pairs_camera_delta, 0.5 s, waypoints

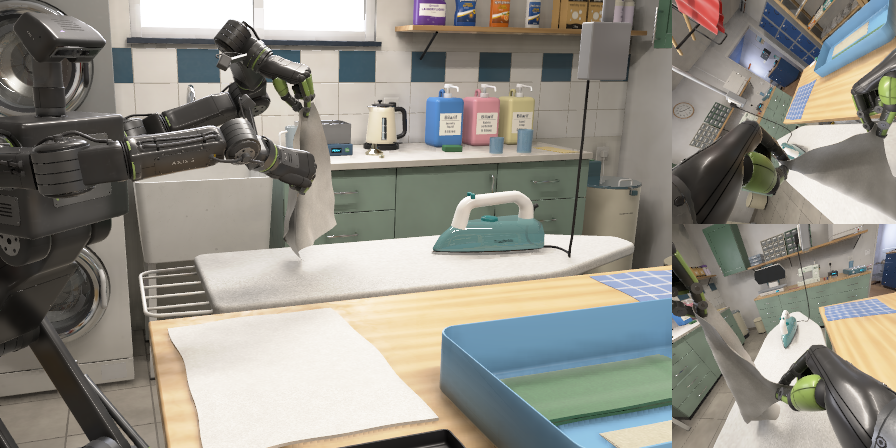R -84 -88 1395, -7 41 91, 99 -8 11, 0, tips 13 42 125, 16 54 126, 7 45 63, -10 43 56, -22 42 51. L -70 -245 1485, 35 85 40, -88 15 45, 0, tips 8 -44 121, 17 -50 123, 7 -45 63, -10 -43 56, -22 -42 51. Camera 462, 1 -97 -24

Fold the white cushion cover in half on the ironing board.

R: position x=+19 y=-27 z=-32 rotation rx=-13.1 ry=+6.1 rz=-3.7 thumb thumb_x=+5 thumb_y=+21 thumb_z=-9 index index_x=+4 index_y=-21 index_z=-10 middle middle_x=+0 middle_y=+0 middle_z=+0 ring ring_x=+0 ring_y=+0 ring_z=+0 little little_x=+1 little_y=-1 little_z=+0 | L: position x=+17 y=+10 z=+12 rotation rx=-10.8 ry=-9.1 rz=-0.2 thumb thumb_x=+8 thumb_y=-11 thumb_z=-4 index index_x=+2 index_y=+13 index_z=-6 ring ring_x=+0 ring_y=+0 ring_z=+0 little little_x=+0 little_y=+1 little_z=+1
